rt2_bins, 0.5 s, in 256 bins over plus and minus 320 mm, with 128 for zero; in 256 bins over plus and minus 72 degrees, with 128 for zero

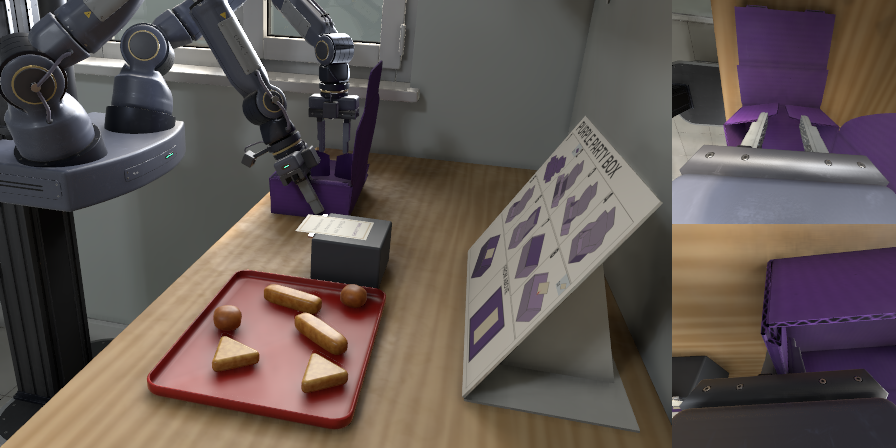R 549 -31 27, 50 2 -86, -5 100 -1, 9. L 520 217 84, 4 0 -100, 100 1 4, 46. Base. Camera 817 -1092 437, -20 90 -38, 97 23 5

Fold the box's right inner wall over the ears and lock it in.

0 128 128 126 128 128 128 218 128 128 128 128 128 128 148 128 128 128
